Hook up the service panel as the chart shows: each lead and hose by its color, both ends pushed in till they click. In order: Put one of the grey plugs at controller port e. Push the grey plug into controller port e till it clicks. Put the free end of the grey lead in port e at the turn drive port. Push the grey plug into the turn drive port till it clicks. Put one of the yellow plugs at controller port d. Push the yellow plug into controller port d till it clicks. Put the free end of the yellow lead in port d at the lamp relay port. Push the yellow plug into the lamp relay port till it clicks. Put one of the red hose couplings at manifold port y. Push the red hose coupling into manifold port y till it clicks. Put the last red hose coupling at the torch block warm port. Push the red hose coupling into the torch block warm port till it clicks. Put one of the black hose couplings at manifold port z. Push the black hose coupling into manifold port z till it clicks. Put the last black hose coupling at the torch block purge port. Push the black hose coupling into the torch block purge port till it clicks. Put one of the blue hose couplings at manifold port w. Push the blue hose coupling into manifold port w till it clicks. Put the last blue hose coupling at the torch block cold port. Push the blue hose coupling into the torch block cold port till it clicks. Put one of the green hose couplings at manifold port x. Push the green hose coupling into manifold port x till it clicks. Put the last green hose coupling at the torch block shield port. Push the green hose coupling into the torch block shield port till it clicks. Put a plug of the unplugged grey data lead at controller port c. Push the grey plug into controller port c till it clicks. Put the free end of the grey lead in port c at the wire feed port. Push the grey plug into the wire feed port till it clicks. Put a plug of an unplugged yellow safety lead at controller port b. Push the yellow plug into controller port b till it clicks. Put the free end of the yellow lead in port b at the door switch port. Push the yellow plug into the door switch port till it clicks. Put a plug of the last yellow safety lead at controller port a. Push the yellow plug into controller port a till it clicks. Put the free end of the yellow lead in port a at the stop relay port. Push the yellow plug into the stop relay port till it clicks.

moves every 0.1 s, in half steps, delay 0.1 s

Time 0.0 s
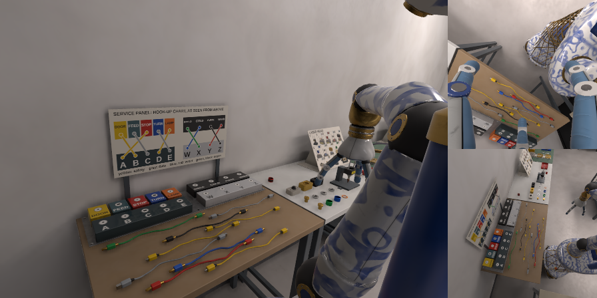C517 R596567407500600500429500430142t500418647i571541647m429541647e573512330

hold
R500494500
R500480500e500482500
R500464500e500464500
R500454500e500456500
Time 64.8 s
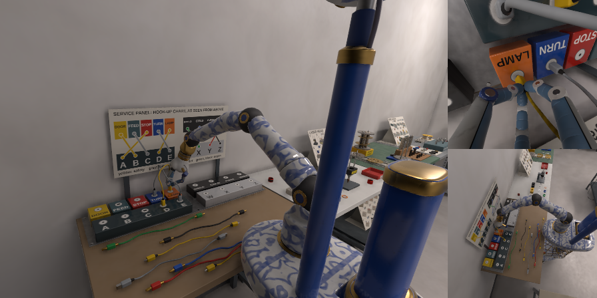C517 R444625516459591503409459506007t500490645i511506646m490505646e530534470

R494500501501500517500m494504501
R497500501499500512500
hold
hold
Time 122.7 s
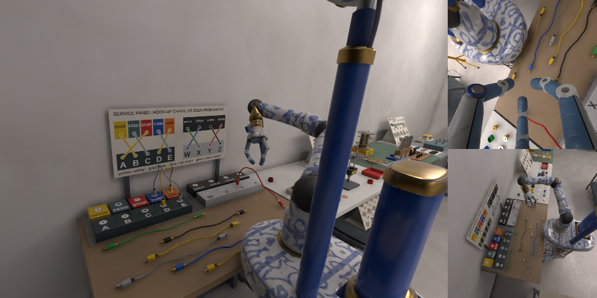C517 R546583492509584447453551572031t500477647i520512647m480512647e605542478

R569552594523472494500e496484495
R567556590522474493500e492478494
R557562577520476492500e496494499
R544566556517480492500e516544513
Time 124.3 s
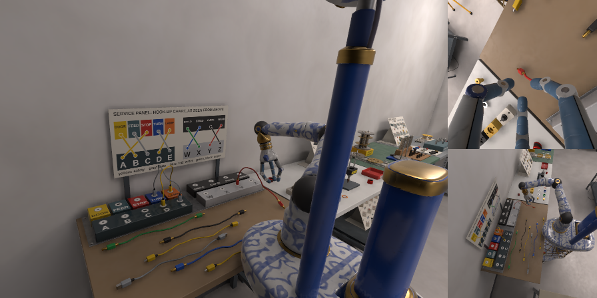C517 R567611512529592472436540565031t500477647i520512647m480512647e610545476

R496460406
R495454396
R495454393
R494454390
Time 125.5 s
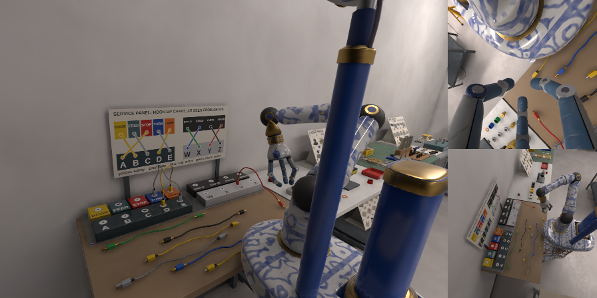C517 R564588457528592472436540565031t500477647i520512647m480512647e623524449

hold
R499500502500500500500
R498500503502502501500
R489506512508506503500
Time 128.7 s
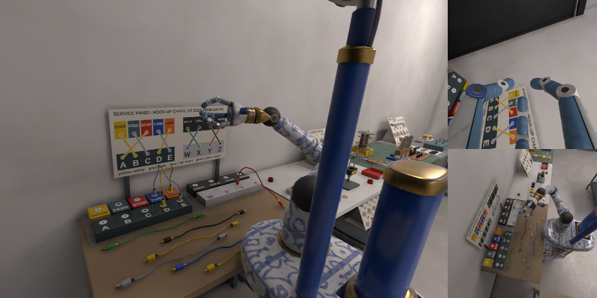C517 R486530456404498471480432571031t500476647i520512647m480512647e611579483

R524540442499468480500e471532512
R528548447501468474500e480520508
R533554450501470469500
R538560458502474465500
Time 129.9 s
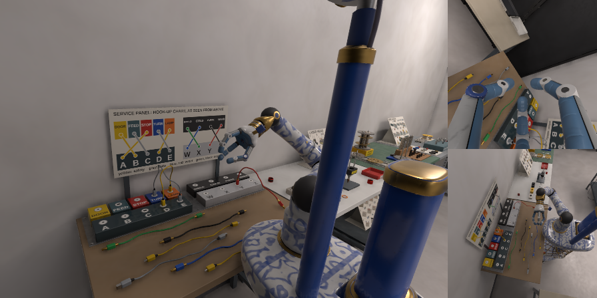C517 R504559437434545440425460553031t500476647i520512647m480512647e610581483

hold
R488498489
R471498478
R448500463e463462519
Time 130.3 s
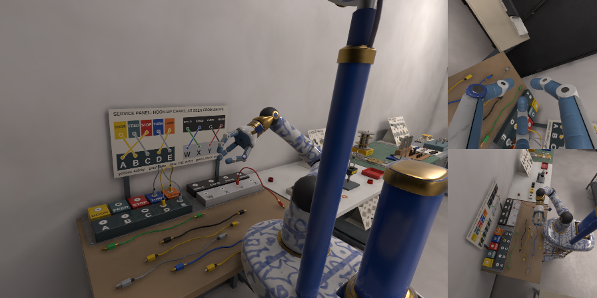C517 R501559435434545440425460553031t500476647i520512647m480512647e607579485

R429500448e450444522
R419500441
R424498444
R444498458
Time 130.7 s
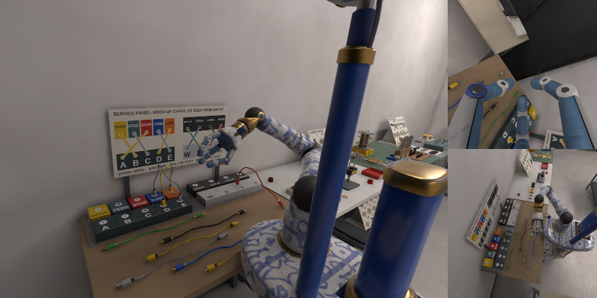C517 R485559423434546440424460552031t500476647i520512647m480512647e593566490

R462498470
R483500486
R495500497
hold
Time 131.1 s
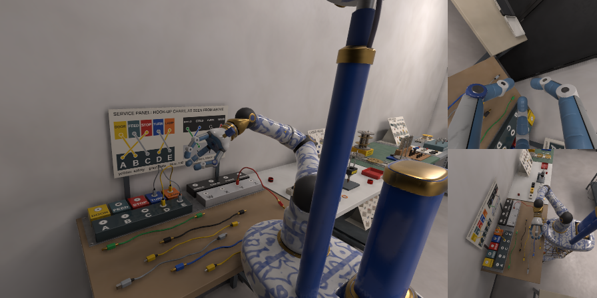C517 R480559419434545440425460553031t500476647i520512647m480512647e588562490

hold
R493496507499506502500
R483490515497512505500
R470482523494518508500e517476492
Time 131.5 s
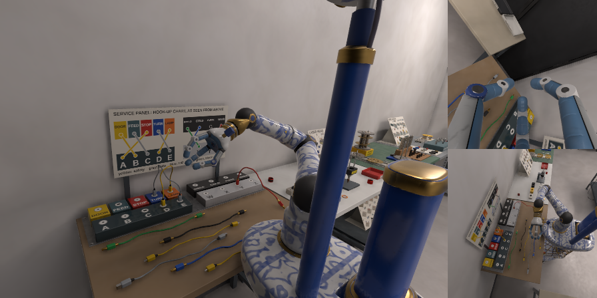C517 R478558421431543442428459556031t500476647i520512647m480512647e589561490

R462474532492524512500
R458464537490530515500
R460456538489530519500
R464450536487526523500
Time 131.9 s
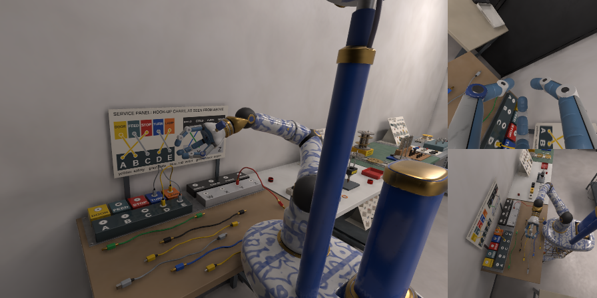C517 R469550429417531455445457572031t500476647i520512647m480512647e593553487

R469448532486522524500
R476444529486520524500
R483442522485516526500
R489438512484510528500
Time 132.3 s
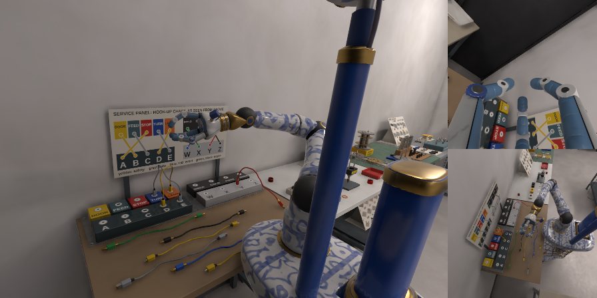C517 R463538435407512465463457582031t500476647i520512647m480512647e598543482

R496434502484502530500
R511424483486490536500
R526412465485480540500e479568539
R547404452484470545500
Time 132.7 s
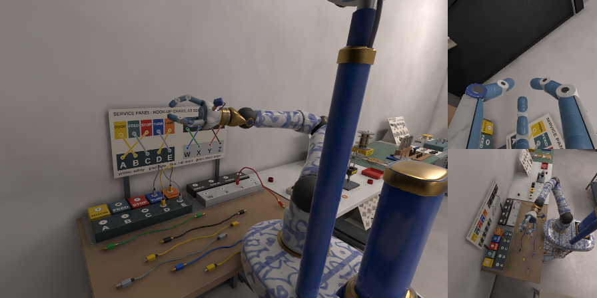C517 R465520431410484459469458585031t500476647i520512647m480512647e597545482

R563402446484462549500
R575406452483460551500
R580420460485462548500
R580442462491464539500e346654486
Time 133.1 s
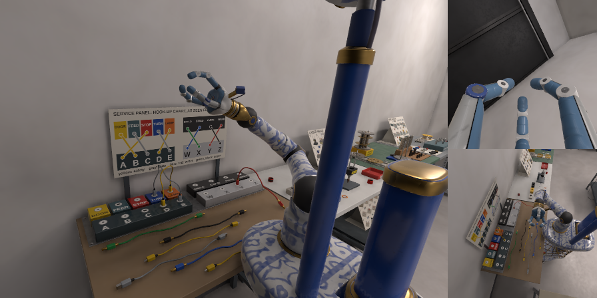C517 R482500420435451441461455580031t500476647i520512647m480512647e572583493

R574464465496466531500e375608472
R565486464502466523500e409570471
R554504462510468514500e444540479
R549518458516470508500e469518489
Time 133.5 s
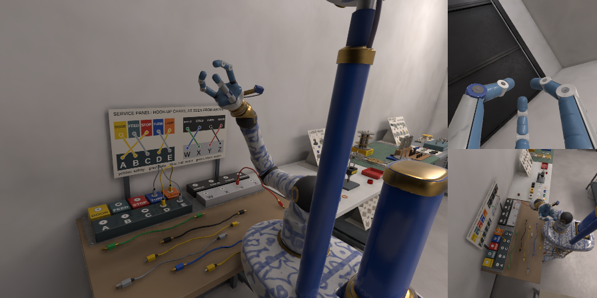C517 R496495412458444428451447569031t500476647i520512647m480512647e554598489

R548528457518470505500e486510496
R547536459521470502500e492506497
R544542462524472499500e492504497
R541550465528474494500e494502498
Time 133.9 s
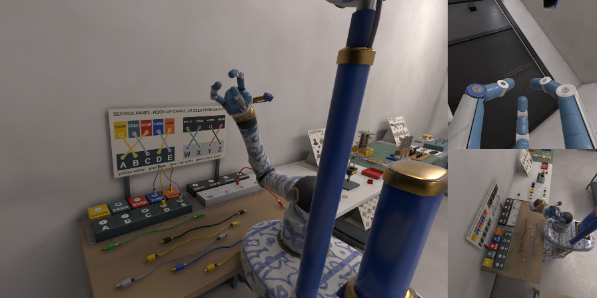C517 R506503403475456414439438550031t500476647i520512647m480512647e553599488

R536558468530476491500e498498499
R533566472534478489500e503494502
R528570476535480487500e507490504
R521570483534484484500e514484507
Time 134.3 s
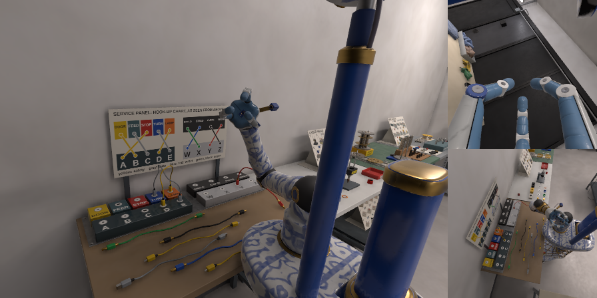C517 R513518396486479403428435524031t500476647i520512647m480512647e554599489

R517564489533488483500
R513550494528494487500
R507532497517496492500
R501516498509498497500
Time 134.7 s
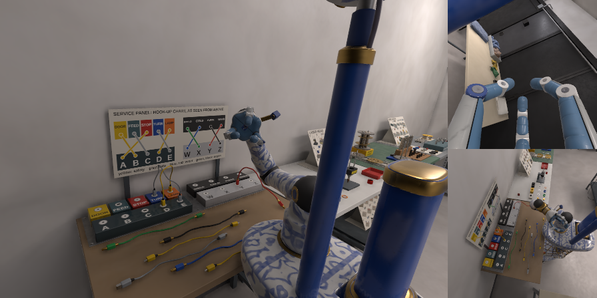C517 R516530394491498400421440509031t500476647i520512647m480512647e557597490

hold
R500500500
hold
hold
R495498497499502497500
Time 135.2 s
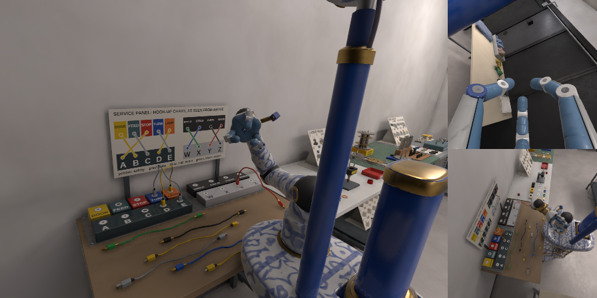C517 R516531394491500400421440507031t500476647i520512647m480512647e557596490

R478498490499504490500
R454496479499508483500
R429496469497516476500
R407500462496522471500
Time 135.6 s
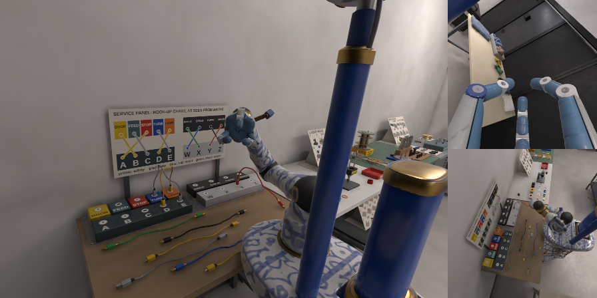C517 R506530390485500401415450513031t500476647i520512647m480512647e555590491

R387506456494528465500
R371516452494534462500e479418503
R360526454491540463500e476412496
R356536459489542466500e477396487
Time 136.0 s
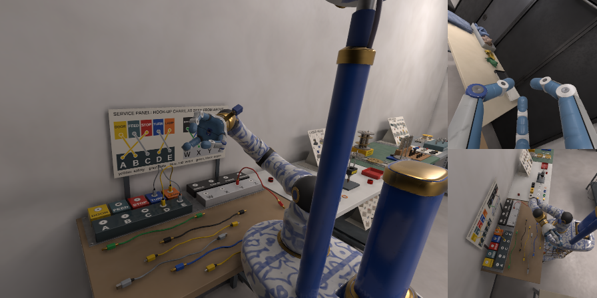C517 R478534381464502407410475535031t500476647i520512647m480512647e548574490

R358542468487544472500e482382481
R366546481486544481500e484376470
R383542492487538491500
R406536500486528500500e491362446
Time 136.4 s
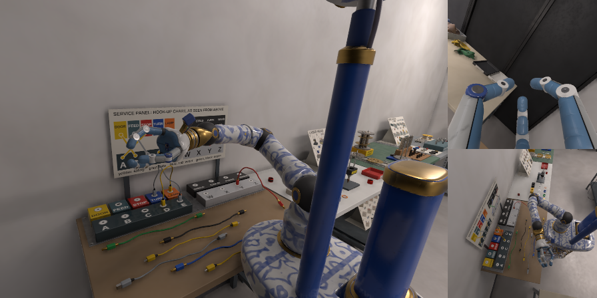C517 R449543376440501420420492560031t500476647i520512647m480512647e542551485

R431528507487518506500e497360433
R463520509490504508500e503362420
R487524508501490510500e501372409
R500548500521480509500e490396407
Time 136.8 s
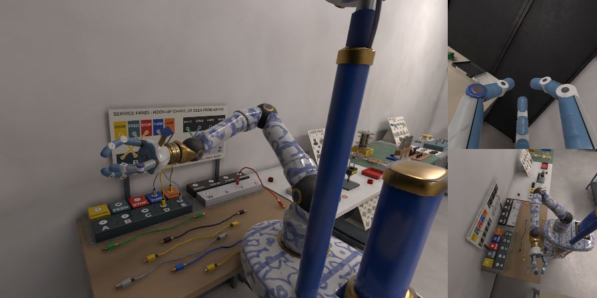C517 R440549377438493422422491562031t500476647i520512647m480512647e541524469

R507572500543474504500e485420408
R515580510553472499500e490434411
R523572527557474494500e499442415
R527560542556476492500e506448420
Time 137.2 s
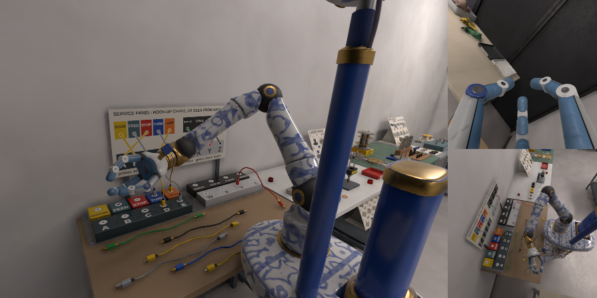C517 R443565380455522413412473539031t500476647i520512647m480512647e539509450

R527546554553482489500e511456430
R526532558547488488500e514466440
R524520557542492487500e516472448
R518510548534494489500e512480460
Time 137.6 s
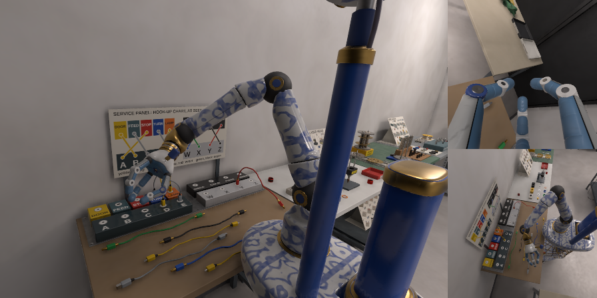C517 R450574392467555423406471519031t500476647i520512647m480512647e542502437

R512504537524498492500
R507504522515498496500
R503502509
R501500503503500499500
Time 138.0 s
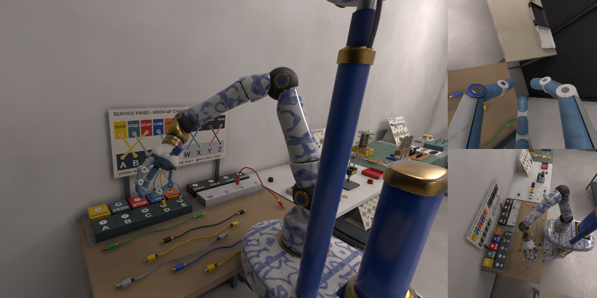C517 R452575398471565430405473514031t500476647i520512647m480512647e543500434

hold
hold
R509502508501500498500
R522506522503498495500
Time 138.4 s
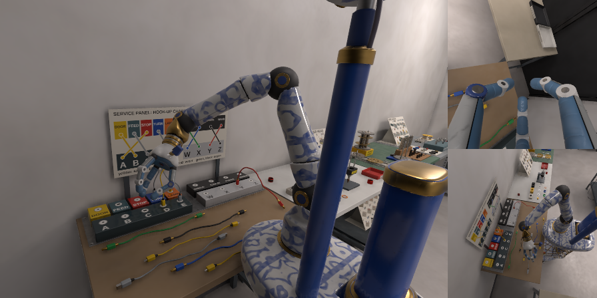C517 R453575399471566430405473514031t500476647i520512647m480512647e544499433

R544510542506498492500
R563516561507498490500
R579520577507496490500
R586522587508496488500
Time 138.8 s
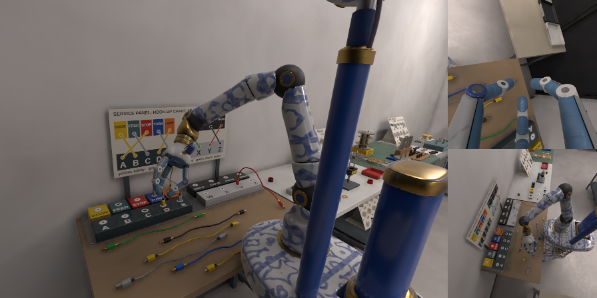C517 R466579412476570433403478512031t500476647i520512647m480512647e549497432

R590522589509496489500
R590524589509496489500
R590524589508496488500
R590524589508496488500
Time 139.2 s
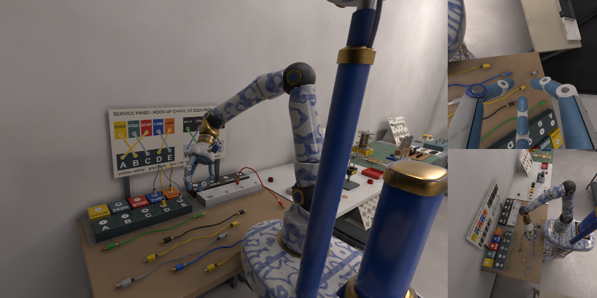C517 R486584431483576437402485509031t500476647i520512647m480512647e555496432

R589524586508496488500
R591524587509496487500
R590524589509496487500
R589524590508498488500
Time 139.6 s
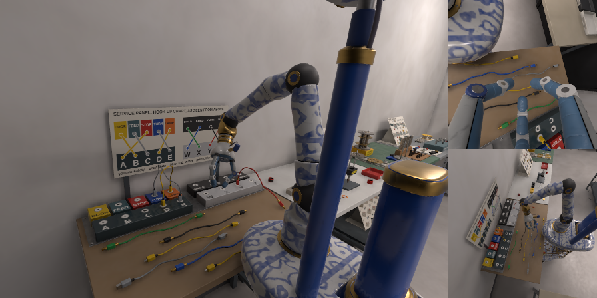C517 R506589450490580441401492507031t500476647i520512647m480512647e559497436

R589524590508498488500
R590526589509496487500
R588530588511496488500
R588532588509496489500
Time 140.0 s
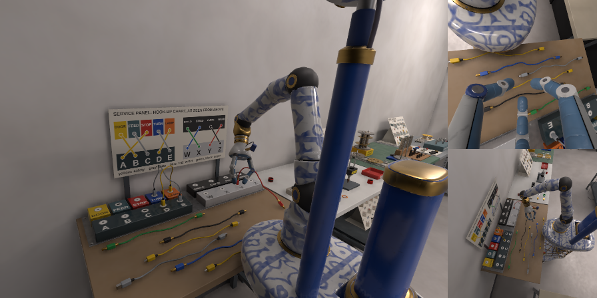C517 R525595469497584445400500505031t500476647i520512647m480512647e561499444

R585536588509496489500
R585540588509496489500
R584544587508496488500
R584544587508498488500
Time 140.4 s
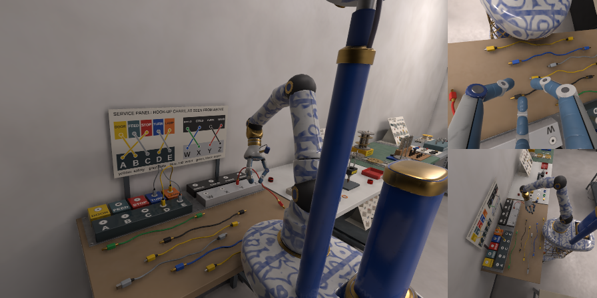C517 R544603488504586450400507503031t500476647i520512647m480512647e564505455

R583544589511498488500
R585544588511496488500
R584546587509496489500
R578546581509496489500
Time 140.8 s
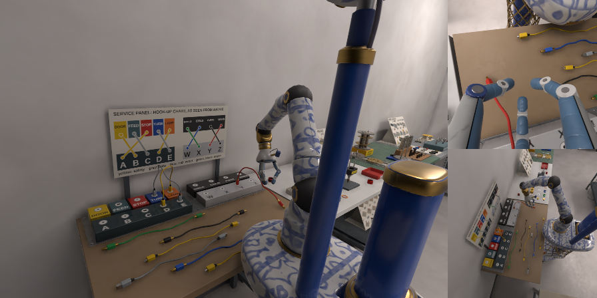C517 R563612507512588454401514502031t500476647i520512647m480512647e567515467

R568550564509498489500
R552548544508498491500
R532540524
R514530507505498496500
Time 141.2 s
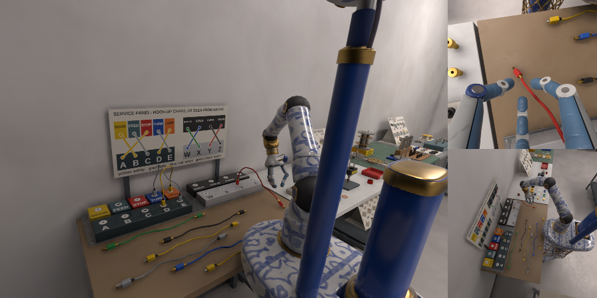C517 R575622517517589458402520501031t500476647i520512647m480512647e570523475

R504516501
hold
hold
hold
R503508495503500499500
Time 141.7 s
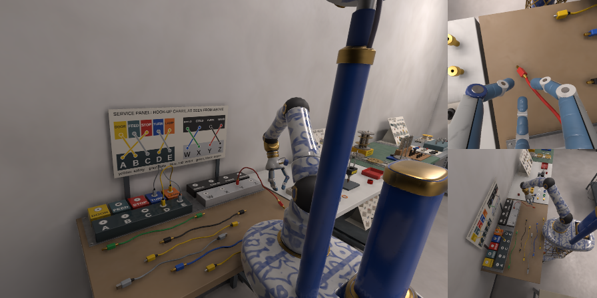C517 R575624517519589459402521501031t500476647i520512647m480512647e569523475

R509518489504502498500
R516530484505504496500
R519540479508504496500
R516542479508502496500
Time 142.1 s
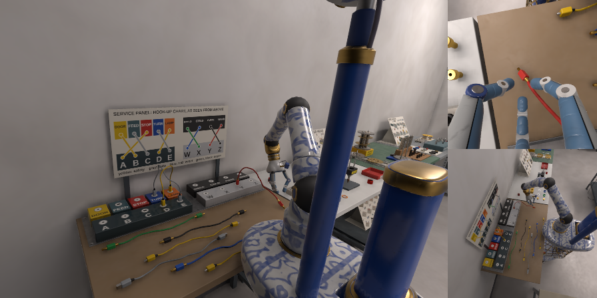C517 R578629515520590462403523504031t500476647i520512647m480512647e570523475

R511538481
R502534487
R497528491
R497520493
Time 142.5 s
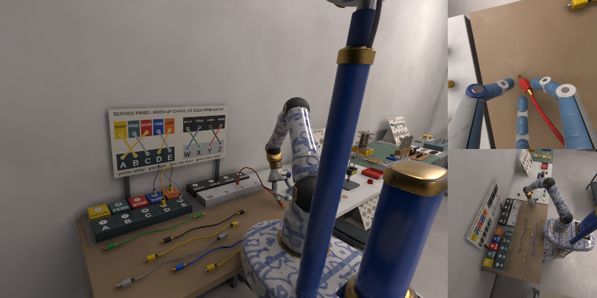C517 R579637511521591464403524505031t500476647i520512647m480512647e570524475

R498512496
hold
hold
hold
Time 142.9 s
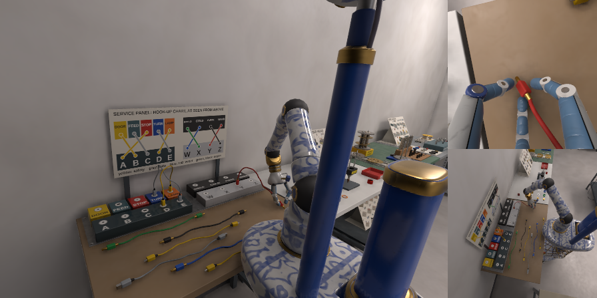C517 R579640510521591464403524505031t500476647i520512647m480512647e569525476

R501500498t500505500i496497500m504497500
hold
R500500500t500505500i496497500m504497500
Rt500505500i495498500m505498500
Rt500505500i495498500m505498500
